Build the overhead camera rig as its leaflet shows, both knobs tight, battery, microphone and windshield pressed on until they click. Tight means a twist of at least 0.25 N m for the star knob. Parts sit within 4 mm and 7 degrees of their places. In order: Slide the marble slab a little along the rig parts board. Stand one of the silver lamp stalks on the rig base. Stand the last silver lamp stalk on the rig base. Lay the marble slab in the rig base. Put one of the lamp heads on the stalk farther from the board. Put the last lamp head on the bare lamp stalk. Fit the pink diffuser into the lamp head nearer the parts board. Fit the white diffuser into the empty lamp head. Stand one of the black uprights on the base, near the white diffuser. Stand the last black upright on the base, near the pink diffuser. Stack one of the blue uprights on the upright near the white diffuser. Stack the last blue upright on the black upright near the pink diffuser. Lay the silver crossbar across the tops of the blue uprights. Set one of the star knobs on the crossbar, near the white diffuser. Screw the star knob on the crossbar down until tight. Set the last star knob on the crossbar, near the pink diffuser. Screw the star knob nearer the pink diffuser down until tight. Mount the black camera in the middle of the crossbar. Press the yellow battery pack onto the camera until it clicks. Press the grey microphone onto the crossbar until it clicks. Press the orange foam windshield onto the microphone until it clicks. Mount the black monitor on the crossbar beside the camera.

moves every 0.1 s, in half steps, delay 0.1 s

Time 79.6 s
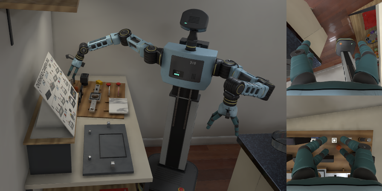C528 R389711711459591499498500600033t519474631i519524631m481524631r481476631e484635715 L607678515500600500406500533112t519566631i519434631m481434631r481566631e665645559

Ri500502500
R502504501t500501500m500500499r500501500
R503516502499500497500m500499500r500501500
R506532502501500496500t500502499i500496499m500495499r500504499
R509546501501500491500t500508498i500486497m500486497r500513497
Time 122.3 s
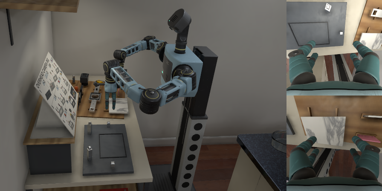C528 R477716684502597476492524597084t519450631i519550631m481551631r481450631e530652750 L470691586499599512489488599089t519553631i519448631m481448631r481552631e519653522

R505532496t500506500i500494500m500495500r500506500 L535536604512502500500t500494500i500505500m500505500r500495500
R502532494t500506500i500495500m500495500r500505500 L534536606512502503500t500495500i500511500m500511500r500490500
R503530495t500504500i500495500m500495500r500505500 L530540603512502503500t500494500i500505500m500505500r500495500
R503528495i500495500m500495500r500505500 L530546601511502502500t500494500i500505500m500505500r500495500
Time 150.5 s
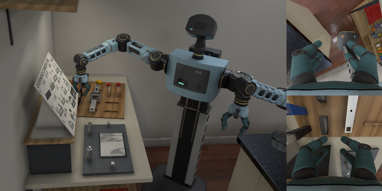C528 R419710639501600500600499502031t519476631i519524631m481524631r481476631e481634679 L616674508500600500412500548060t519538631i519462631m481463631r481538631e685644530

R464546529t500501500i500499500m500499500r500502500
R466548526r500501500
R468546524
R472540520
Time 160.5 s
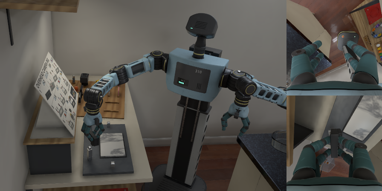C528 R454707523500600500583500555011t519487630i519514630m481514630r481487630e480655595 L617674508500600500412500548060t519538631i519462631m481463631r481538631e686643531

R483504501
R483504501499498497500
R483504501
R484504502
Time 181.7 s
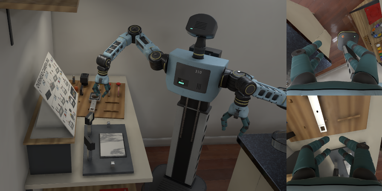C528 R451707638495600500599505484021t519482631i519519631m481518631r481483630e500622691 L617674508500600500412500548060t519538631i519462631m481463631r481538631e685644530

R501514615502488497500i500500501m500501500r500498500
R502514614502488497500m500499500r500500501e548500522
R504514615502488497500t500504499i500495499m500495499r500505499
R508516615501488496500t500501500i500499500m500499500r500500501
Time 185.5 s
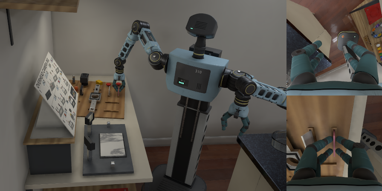C528 R476733710500600501600500502004t519490631i519511631m481510631r481489631e507611690 L617674509500600500412500548060t519538631i519462631m481463631r481538631e686643531

Rt500502499i500498499m500498499r500501499
Rt500506497i500491496m500491496r500508496
Rt500511494i500484492m500484491r500515492
Rt500514493i500480490m500480489r500519490
Rt500513493i500481490
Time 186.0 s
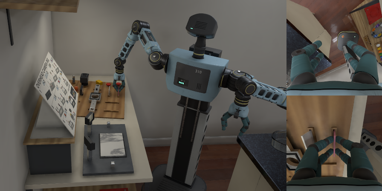C528 R476733710500600501600500502000t519493631i519509631m481508631r481492631e507611690 L617674509500600500412500548060t519538631i519462631m481463631r481538631e686643531

hold
hold
R501490498
R501482498
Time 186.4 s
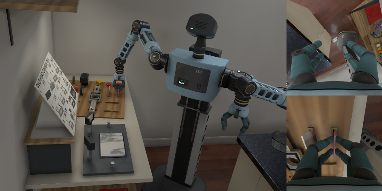C528 R476733710500600501600499502000t519494631i519508631m481507631r481492630e507611690 L617674509500600500412500548060t519538631i519462631m481463631r481538631e686643531

R500476500
R502474501
R502472501
R500470500e506480487
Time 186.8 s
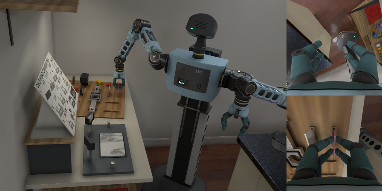C528 R476730710500600501600499502000t519494631i519508631m481507631r481492630e508609689 L617674509500600500412500548060t519538631i519462631m481463631r481538631e686643531

R500472500
R500476500
R500484500e499488490
hold
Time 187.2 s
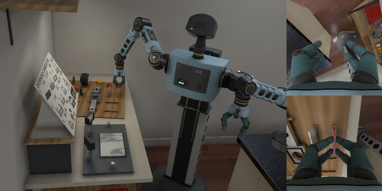C528 R476725710500600501600500502000t519494631i519508631m481507631r481492630e510605687 L617674509500600500412500548060t519538631i519462631m481463631r481538631e686644531

hold
hold
hold
hold
R493494493
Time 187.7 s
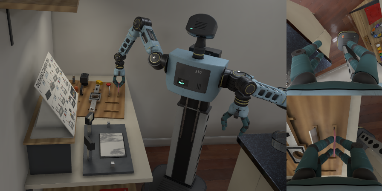C528 R476725710500600501600500502000t519494631i519508631m481507631r481492630e509605686 L617674509500600500412500548060t519538631i519462631m481463631r481538631e685644531

R482488484
R466478471
R454472461
R440464449
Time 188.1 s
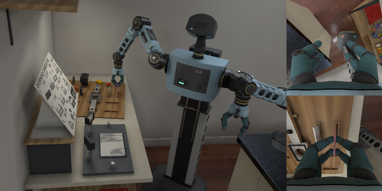C528 R473722707500600501600500502000t519494631i519508631m481507631r481492630e508603685 L617674509500600500412500548060t519538631i519462631m481463631r481538631e685644531

R431458438
R430454428
R434456419
R445458409499504502500
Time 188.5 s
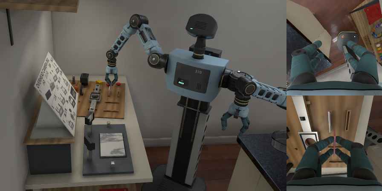C528 R461715696501600501600499502000t519494631i519508631m481507631r481492630e503599678 L617674509500600500412500548060t519538631i519462631m481463631r481538631e685644531

R455462401497510501500
R468466395497512501500
R476470391498514499500e490474450
R482472388498514499500e509484487
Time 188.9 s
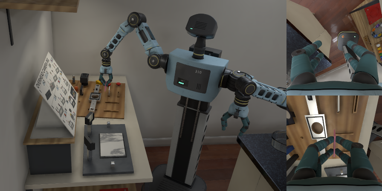C528 R454709679501600501600499497000t519494631i519508631m481507631r481492630e500594669 L617674508500600500412500548060t519538631i519462631m481463631r481538631e685644530

R488474387498514499500e521496516
R491474386497514501500e516500520
R491474389497514501500t500511494e503498499
R489476388497514501500e490496482
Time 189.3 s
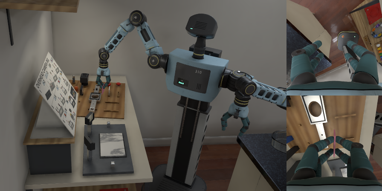C528 R452705660501600501599499489000t519494631i519508631m481507631r481492630e501592667 L617674509500600500412500548060t519538631i519462631m481463631r481538631e686644531

R490478384498514499500e485502486
R490476384498514499500e481512500
R491476386498514499500e477522514
R491478389497514501500e469534518
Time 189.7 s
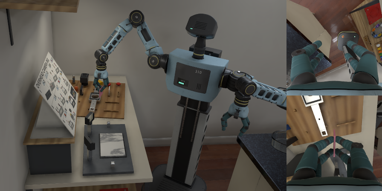C528 R450701640502600501598498481000t519494630i519508631m481507631r481492630e499592664 L616674508500600500412500548060t519538631i519462631m481463631r481538631e686644531

R491480394497512501500e461544520
R490482398497510501500e456550517
R490484405
R491488411e454534487
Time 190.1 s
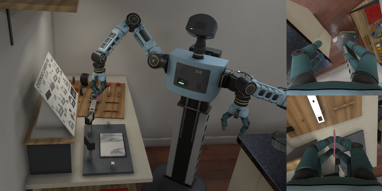C528 R449697622502600501597498474000t519494630i519508631m481507631r481492630e493598667 L617674508500600500412500548060t519538631i519462631m481463631r481538631e686644531

R494490415
R494492415
R495492413
R495494413
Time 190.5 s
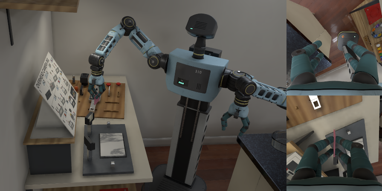C528 R448696609502600501596498473000t519494630i519508631m481507631r481492630e486603663 L617674508500600500412500548060t519538631i519462631m481463631r481538631e686644531

R495496413
R494498415
R494496417t500511495i500481489r500517491
R494498429
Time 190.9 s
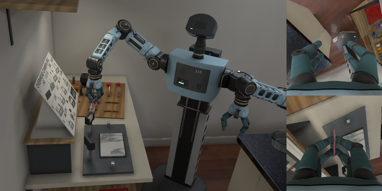C528 R447695592502600501596498473000t519494630i519508631m481507631r481492630e479607654 L617674508500600500412500548060t519538631i519462631m481463631r481538631e686644531

R493502441
R491506456
R490510465
R490512472
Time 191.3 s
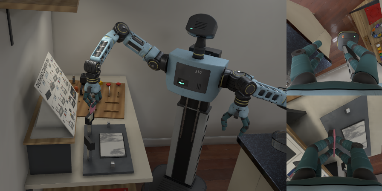C528 R445696581502600500596498473000t519494630i519508631m481507631r481492630e476609645 L617674508500600500412500548060t519538631i519462631m481463631r481538631e686643531

R491512477
R493510486
hold
hold
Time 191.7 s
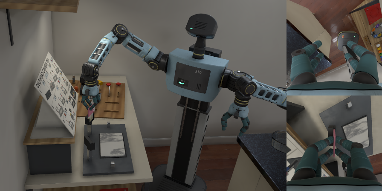C528 R444698578502600500596498473000t519494630i519508630m481507631r481492630e474610640 L617674508500600500412500548060t519538631i519462631m481463631r481538631e686643531

hold
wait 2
R503500502
R502502504
R502504504
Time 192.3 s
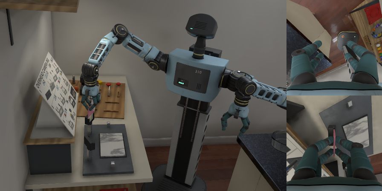C528 R443698577502600500596498473000t519494630i519508630m481507631r481492630e474610640 L617674508500600500412500548060t519538631i519462631m481463631r481538631e686643531

R502506504
R502506504
R501506503
hold
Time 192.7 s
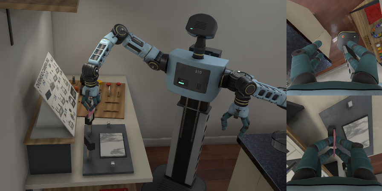C528 R444699578502600500596498473000t519494630i519508630m481507631r481492630e474610640 L617674508500600500412500548060t519538631i519462631m481463631r481538631e686643531

hold
hold
R502502501
R502504501
R502506501
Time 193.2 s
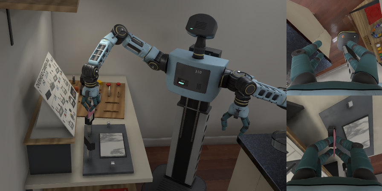C528 R443700578502600500596498473000t519494630i519508630m481507631r481492630e474611640 L617674508500600500412500548060t519538631i519462631m481463631r481538631e686643531

R503506502
R503510502
R503512502
R502516501
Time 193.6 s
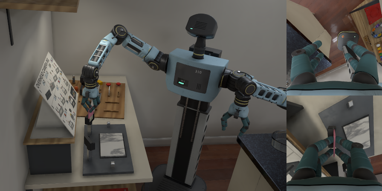C528 R444701578502600500596498473000t519494630i519508630m481507631r481492630e474611639 L617674508500600500412500548060t519538631i519462631m481463631r481538631e686643531

R502518501
R502520501
R502520501
R502522501
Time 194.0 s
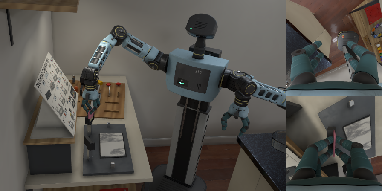C528 R444704578502600500596498473000t519494630i519508630m481507631r481492630e473612638 L617674508500600500412500548060t519538631i519462631m481463631r481538631e686643531

R501520503
R502514504
Rt500510496i500481490m500480489
hold
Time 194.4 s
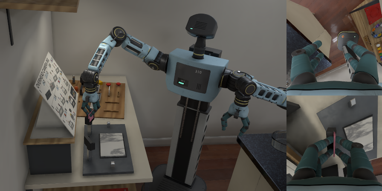C528 R444708578502600500596498473000t519494630i519508630m481507631r481492630e472613637 L617674508500600500412500548060t519538631i519462631m481463631r481538631e686643531

R502500501
hold
hold
Rt500505498i500490496m500490495r500509496
Rt499500500i500499500m500501500r500500499
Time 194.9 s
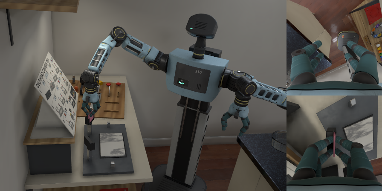C528 R444708578502600500596498473000t519493631i519508631m481507631r481492630e472613637 L617674508500600500412500548060t519538631i519462631m481463631r481538631e686643531

Rt500498500i500502500m500502500r500498500
Rt500496500i500504500m500504500r500496500
Rt500489500i500509499m500509499r500490500
Rt500488500i500510499m500510499r500489500
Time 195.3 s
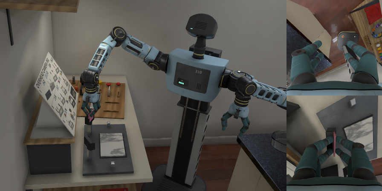C528 R444708578502600500596498473004t518491631i519511631m481510631r481490630e472613637 L617674508500600500412500548060t519538631i519462631m481463631r481538631e686643531

Rt500488500i500506500m500507500r500489500
Rt500491500r500491500
Rr500494501
Rt501500500i500497499m500497499r500501500
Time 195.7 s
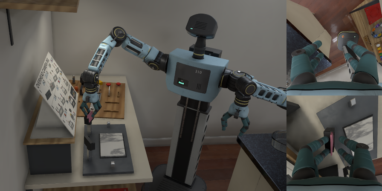C528 R444708578502600500596498473024t518478630i519519631m481518631r481478630e472613637 L617674508500600500412500548060t519538631i519462631m481463631r481538631e686643531

Rt500508499i500490497m500490497r500512498
Rt500514496i500483493m500483493r500519494
Rt500513496i500484493m500483493r500519493
Rt500509497i500488495m500489495r500514495
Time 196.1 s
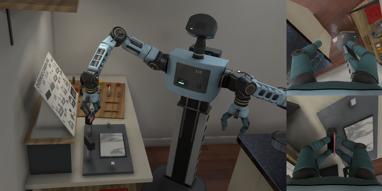C528 R444708578502600500596498473005t519487628i519508627m481508627r481489628e472613637 L617674508500600500412500548060t519538631i519462631m481463631r481538631e686643531

Rt500493504i500513505m500513505r500490504
Rt500491504i500516506m500516505r500488505
R503488502t500490504i500518506m500517505r500487505
R503480502t500495502i500507502m500506502r500495502
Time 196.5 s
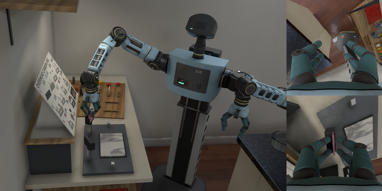C528 R444708578502600500596498473016t519483631i519516631m481517631r481484631e472613637 L617674508500600500412500548060t519538631i519462631m481463631r481538631e686643531

R503472502t500499500i500501500m500499500r500499500
R505468508t500502499i500497499r500502499
R507472522
R508480539
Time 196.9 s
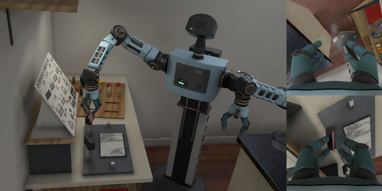C528 R444704578502600500596498473022t519481631i519519631m481519631r481481632e473612639 L617674508500600500412500548060t519538631i519462631m481463631r481538631e686643531

R512490563
R514494581
R519498596
R521498607
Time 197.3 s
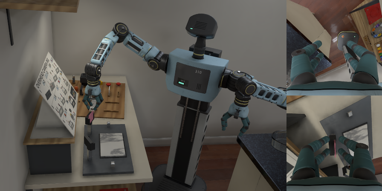C528 R446702588501600499596498473021t519481631i519518631m481518631r481481631e475610648 L617674508500600500412500548060t519538631i519462631m481463631r481538631e686643531

R522500612
R521500614
R517502616
R514504617501498498500
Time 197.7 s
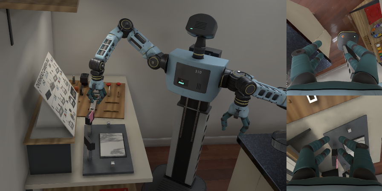C528 R448702604501600499596498474021t519481631i519518631m481518631r481481631e482606661 L617674509500600500412500548060t519538631i519462631m481463631r481538631e686644531

R511508619501494498500
R506512619503490499500
R502516618503488499500
R498516616502488501500
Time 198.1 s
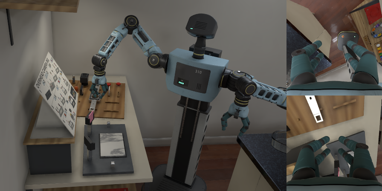C528 R450703626502600499597498477021t519482631i519518631m481518631r481481631e491602670 L617674508500600500412500548060t519538631i519462631m481463631r481538631e686644531

R497516618502488501500
R496516617502488501500
R497516618502486501500
R497518615503486502500
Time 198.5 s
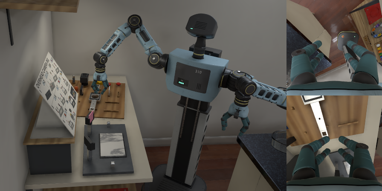C528 R449706645502600498599498484021t519482631i519518631m481518631r481481631e498602677 L617674508500600500412500548060t519538631i519462631m481463631r481538631e686644531

R497518615503488502500
R498518616502488501500
R500518617502488501500
R500518617502486501500
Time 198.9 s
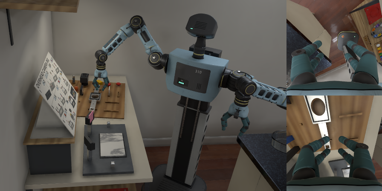C528 R448710665501600499600499492021t519482631i519518631m481518631r481481631e502604682 L617674508500600500412500548060t519538631i519462631m481463631r481538631e686644531

R506520616502486501500
R508520615502486501500
R515522612502490501500e524530532
R522526610
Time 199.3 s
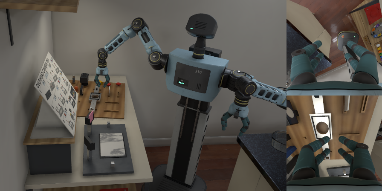C528 R448713682501600499600499499021t519482631i519518631m481518631r481481631e506609688 L617674509500600500412500548060t519538631i519462631m481463631r481538631e686644531

R534530601
R544532593
R544530579
R539530564
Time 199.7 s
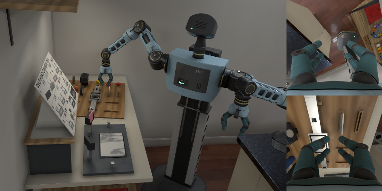C528 R453719701501600499600499501021t519482631i519518631m481518631r481481631e510614693 L617674509500600500412500548060t519538631i519462631m481463631r481538631e686643531

R531532544e501510506
R524534530
R516534515503498499500
R510530507
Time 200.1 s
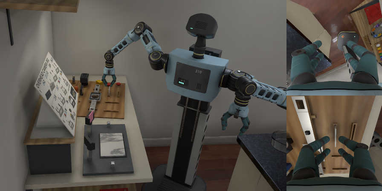C528 R458724709501600499600499501021t519482631i519518631m481518631r481481631e512616695 L617674509500600500412500548060t519538631i519462631m481463631r481538631e686643531

R504520501
R503510499
hold
hold
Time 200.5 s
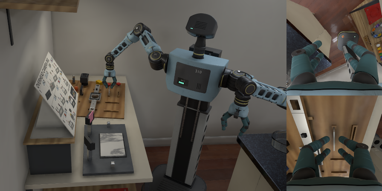C528 R459728709501600500600499502021t519482631i519518631m481518631r481481631e510618695 L617674509500600500412500548060t519538631i519462631m481463631r481538631e686643531

hold
R500506500
R500514500i500499500m500498500r500502500
R502520501501500503500t500504499i500494498m500493498r500507498
R502522501t500502500i500498500m500498500r500502500
R502522501t500504499i500494498m500494498r500506498
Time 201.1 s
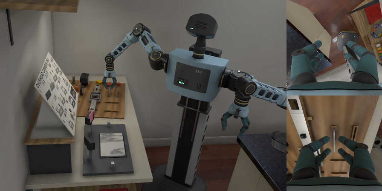C528 R459730709501600500600499502019t519482631i519517631m481517631r481483631e509619695 L617674509500600500412500548060t519538631i519462631m481463631r481538631e686643531

R500522500t500499500i500501500m500501500r500499500
Rt500500501i500501501
Rt500499501i500502501m500503501r500498501
hold
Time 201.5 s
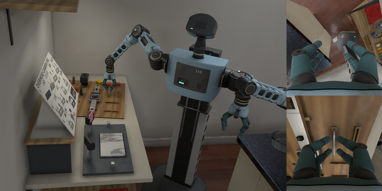C528 R459733709500600500600500502015t519484631i519515630m481514630r481485630e508621696 L617674509500600500412500548060t519538631i519462631m481463631r481538631e686643531

hold
Rt500505500i500495500m500496500r500504500
Rr500505500
Rt500506500m500495500
Rt500506500i500495500m500496500r500505500
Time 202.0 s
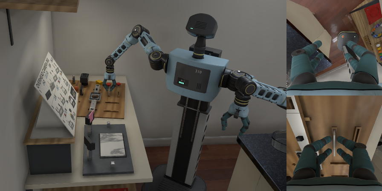C528 R459733709500600500600500502010t519487631i519513631m481513631r481487631e508621696 L617674509500600500412500548060t519538631i519462631m481463631r481538631e686643531

Rt500506500i500495500m500496500r500505500
Rt500506500m500495500r500505500
Rt500501499i500501500r500505500
Rt500504498i500495498m500496498r500504498
